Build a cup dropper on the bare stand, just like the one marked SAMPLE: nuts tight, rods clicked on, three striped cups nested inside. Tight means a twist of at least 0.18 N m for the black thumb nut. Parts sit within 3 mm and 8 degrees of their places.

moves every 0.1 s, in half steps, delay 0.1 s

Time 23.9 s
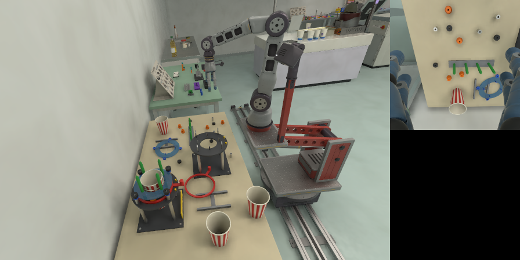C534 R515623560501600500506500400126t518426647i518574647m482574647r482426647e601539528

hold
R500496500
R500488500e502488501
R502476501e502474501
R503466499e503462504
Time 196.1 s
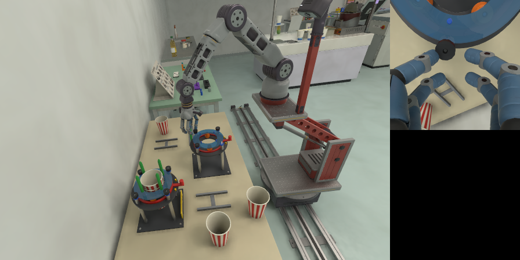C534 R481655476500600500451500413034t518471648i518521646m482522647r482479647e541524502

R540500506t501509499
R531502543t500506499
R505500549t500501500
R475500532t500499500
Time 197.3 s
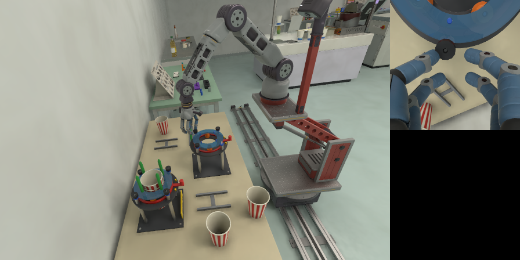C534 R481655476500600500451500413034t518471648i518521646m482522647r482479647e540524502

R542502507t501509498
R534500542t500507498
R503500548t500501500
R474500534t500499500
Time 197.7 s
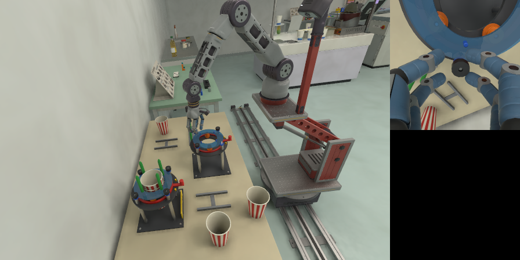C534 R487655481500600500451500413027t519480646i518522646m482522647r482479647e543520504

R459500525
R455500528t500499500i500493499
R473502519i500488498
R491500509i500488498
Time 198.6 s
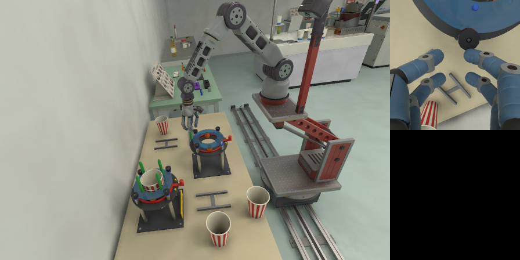C534 R479655485500600500451500413025t519479646i518519646m482522647r482479647e540523507

R479500459i500499500
R485500448i500501500
R512500461i500503501
R535500474i500504501
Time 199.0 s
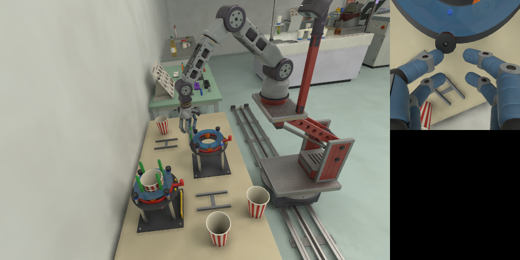C534 R477655478500600500451500413029t518474647i518519646m482522647r482479647e539525503

R545502472
R543502489t501508499
R537500528t501509498
R520498550t500503499
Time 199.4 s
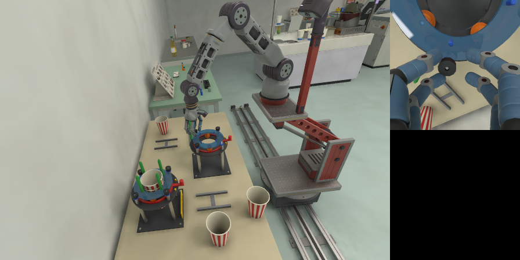C534 R486656477500600500451500413027t519479647i518522647m482522647r482479647e543521502

R489500540t500499500
R465502526
R453500527i500496499
R456502512i500491498
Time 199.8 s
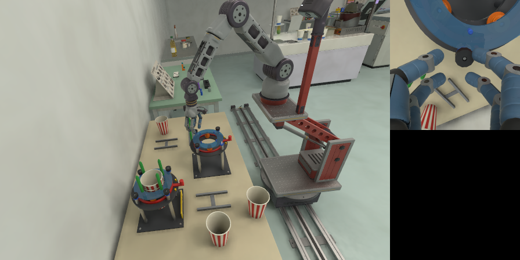C534 R481655483500600500451500413037t519478646i518531648m482522647r482479647e541522506

R462500474i500488497
R479500452i500492498
R511500460i500499500
R536500472
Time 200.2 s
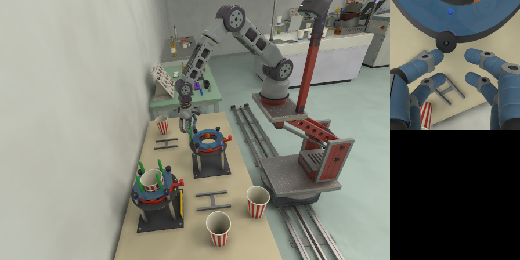C534 R477655478500600500451500413030t518475647i518520646m482522647r482479647e539525503

R545500472i500502501
R543500489t501507499
R537500528t500509498
R521500548t500503499
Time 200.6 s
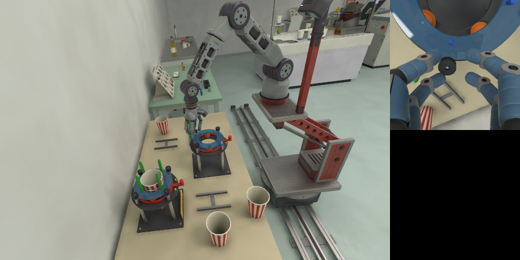C534 R486655477500600500451500413027t519479647i518522647m482522647r482479647e543521502

R489500540
R464500528t500498501
R453500527
R455502511t500499500i500490498
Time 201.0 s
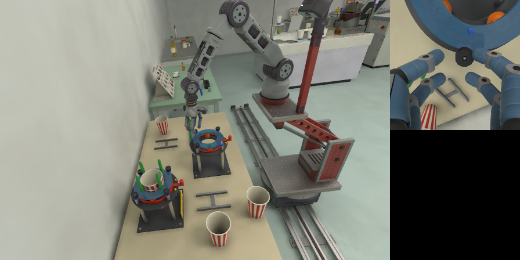C534 R481655483500600500451500413037t518478647i518531648m482522647r482479647e541522506

R463502472i500488497
R479500452i500492498
R512500461i500499500
R535498474
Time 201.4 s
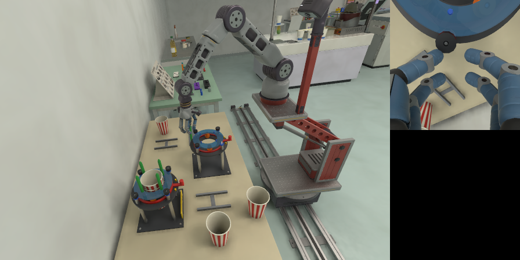C534 R477655478500600500451500413029t518475647i518520646m482522647r482479647e539525503

R545500472i500502501
R545502489t502507499
R541502525t501509498
R521500548t500504499
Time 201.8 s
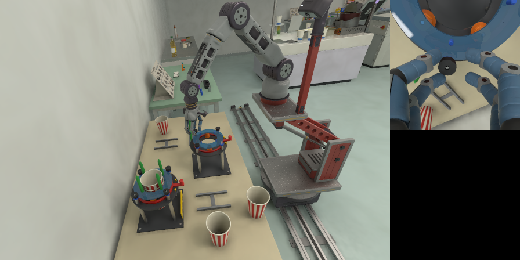C534 R486656477500600500451500413027t519479646i518521647m482522647r482479647e543521502

R489500540t499500500
R469500515t500498501
R465498492
R470500488i500497499
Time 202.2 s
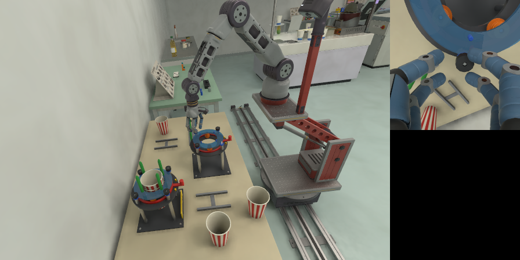C534 R484656480500600500452500412031t518478647i518525647m482522647r482479647e542522504

R483500493
hold
hold
hold
hold
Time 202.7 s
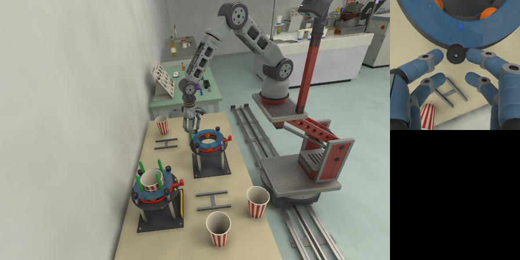C534 R482656480500600500451500413028t519478647i518522646m482522647r482479647e541523504

R499502497500488500500t500503500i500499500m500498500r500502500
R498504495500480500500t500506500i500495500m500494500r500505500
R498504495500484500500t500509500i500492500m500491500r500509500
Rt500506500i500490500m500494500r500505500
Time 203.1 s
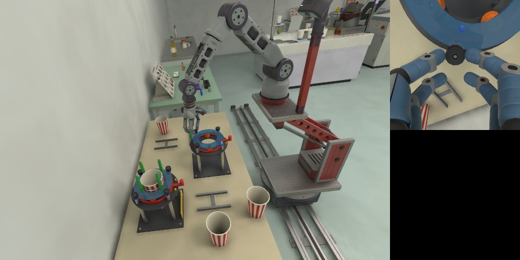C534 R481656479500600500459500409021t519482648i518519647m482517647r482483647e540523503

Rt500500499i500501500m500494500r500505500
R500502500t500508497i500492497m500493498r500506498
Rt500519492i500478490m500480491r500520491
Rt500527487i500466482m500471482r500530482
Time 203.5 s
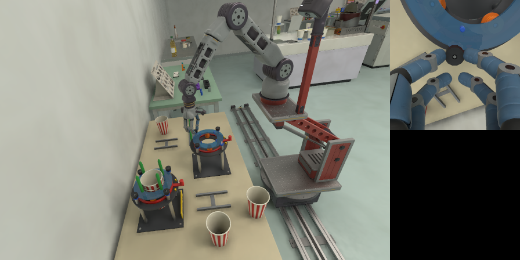C534 R481656479500600500460500408019t519483647i518518647m482507644r482493644e540523503

Rt500529485i500462478m500472481r500528481
Rt500528486i500463480m500475484r500525484
R500500500500502500500t500527486i500464480m500476485r500524485
R502500501500516500500
R503500504500532500500
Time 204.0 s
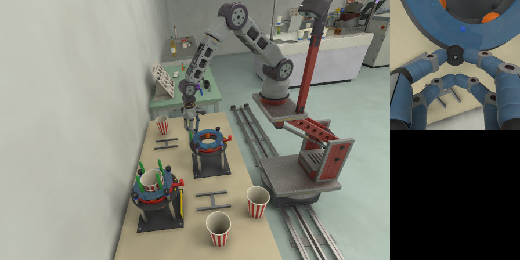C534 R482656479500600500456500410018t518484647i518517646m482505643r482495643e540523503

R503500504500540500500
R503500504500538500500
R501500503500524500500
hold
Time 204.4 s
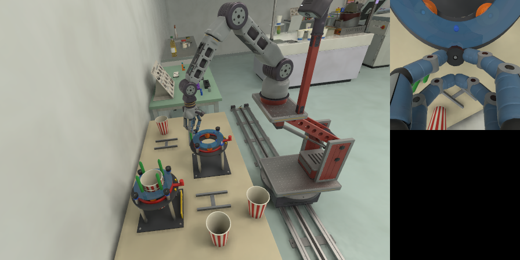C534 R482656480500600500437500422018t517484647i518518646m482505643r482495643e541523504

hold
Rt501521490i500471486m500481489r500519489
R500498500t500507498i500490497m500493497r500507497
Rt500499500i500500501m500500501r500500501
Ri500501500m500501500r500499500
Rt500500499
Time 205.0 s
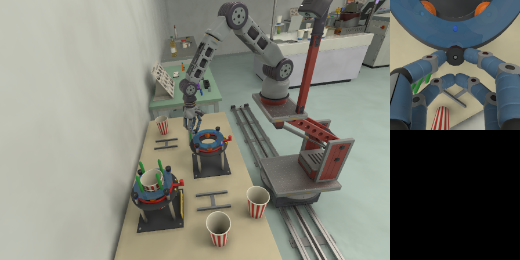C534 R482656480500600500436500423023t517481647i518520647m482507644r482493644e541523504

Rt500500499i500500499m500500499r500500499
Rt500498499i500502499m500502499r500498499
Rt501494500i500506499m500510501r500490501
Rt501492500i500508499m500514502r500486502
Rt501496500i500505500m500514503r500487503
R500496500t501501500i500500501m500508502
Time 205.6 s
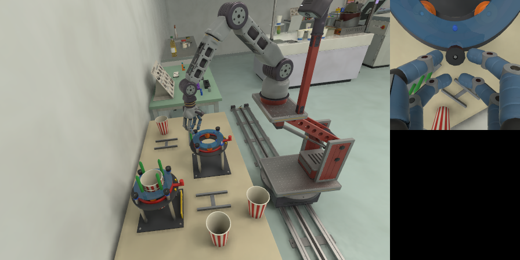C534 R482656480500600500436500423036t518475647i518526646m482517645r482482645e541523504

R499476502t501499500i500502500m500507501r500493501
R498458512t500495500i500505500m500509501r500491501
R492464555t500494500i500505500
R486486600i500503500m500505500
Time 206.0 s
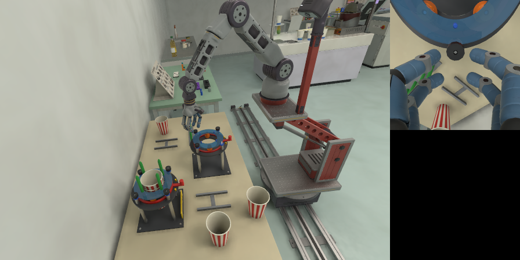C534 R482650482500600500436500423042t518472647i518529646m482527647r482473646e544519507

R481512625
R481530625
R481540625
R481542625
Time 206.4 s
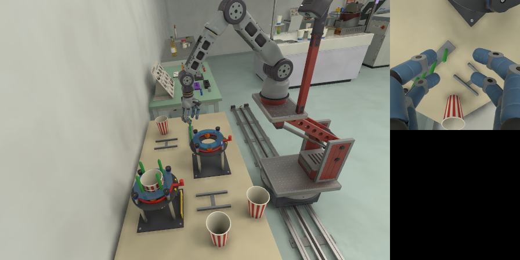C534 R479653507500600500436500423046t518470647i518531646m482530647r482470647e539520520

R481542625
R482542623
R480542622
R479542624
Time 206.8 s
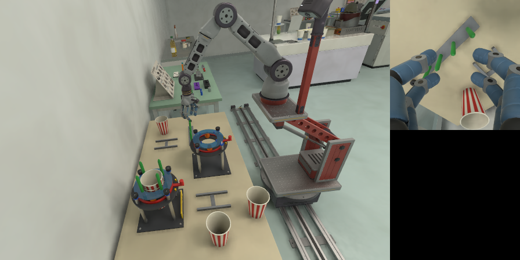C534 R475662532500600499436500423046t518469647i518531646m482530646r482470647e532526534

R481542625
R482542623
R483544621
R481548620
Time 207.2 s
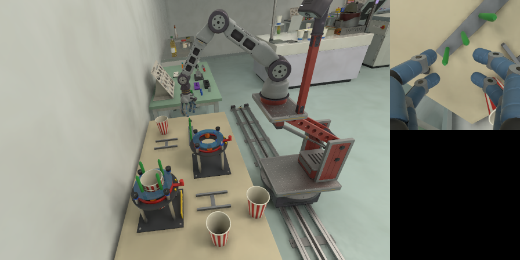C534 R472671558500600499436500423046t518469647i518531646m482530646r482470647e527534550

R484562612
R485574601
R489574578
R491564557
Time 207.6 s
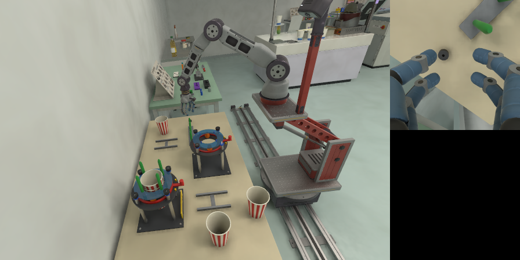C534 R469684580501600499436500423046t518469647i518531646m482530646r482470647e522548563

R496548532
R498536515
R499520502
hold
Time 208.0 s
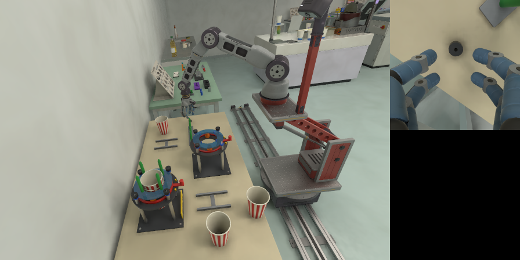C534 R468694586500600499436500423046t518469647i518531646m482530646r482470647e519554567

hold
hold
R495524504502506501500t500504500i500497500m500497500r500504500
R491550509502510501500t500507500i500493500m500493500r500507500
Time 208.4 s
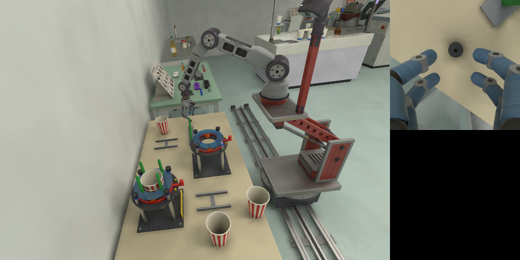C534 R467696586500600500435500424045t518470647i518531646m482530646r482470647e519556567

R492556507t500510500i500490500m500490500r500510500
R496542503t500510500i500489500m500489500r500511500
R500522500t500511500i500489500m500488500r500512500
R500508500t500505500i500489500m500490500r500505500
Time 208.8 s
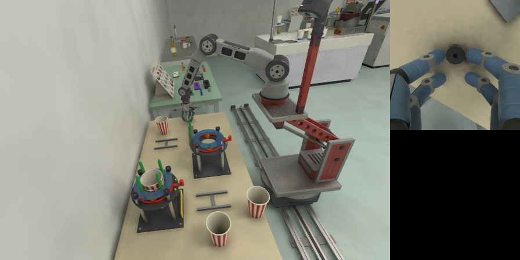C534 R466705587500600500433500426021t518482647i518520647m482518647r482482647e516563568

Rt500500499i500501500m500495500r500505500
Rt500503499i500497499
Rt500514495i500483493m500487494r500515494
Rt500523490i500469485m500474485r500527485
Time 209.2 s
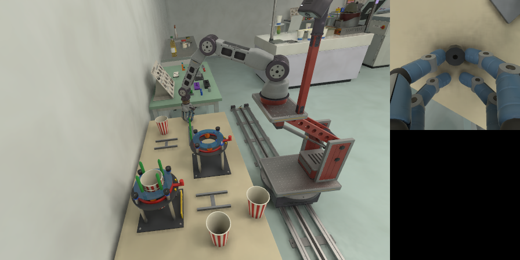C534 R466705587500600500433500426020t518483647i518519647m482510646r482489646e516563568

Rt500528485i500460477m500468479r500533478
Rt500526487i500462479m500475484r500526484
R501496498t500526487
R502478497498502499500i500461478m500474484r500526484
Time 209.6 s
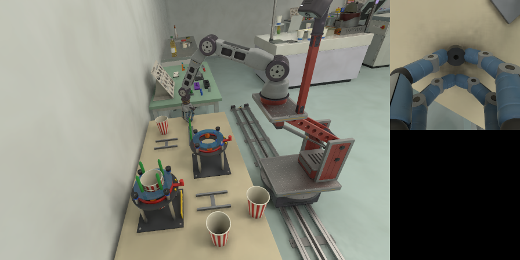C534 R467705587500600500433500426018t518485646i518518647m482505642r482495643e516563568

R503452490498506499500t500527486i500460477r500526483
R511424472500518500500
R522406448500530500500
R530400430500540500500
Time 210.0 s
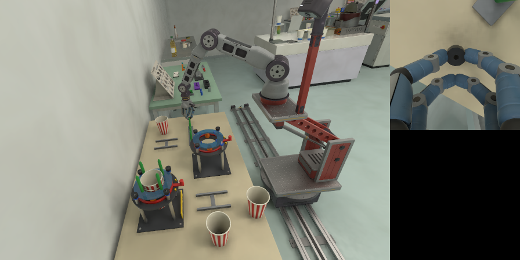C534 R469691581500600500424500435017t518485646i518518647m482505643r482495643e520550563

R533408420498548499500
R538426407498556499500
R543442398498560499500
R545454390498564499500
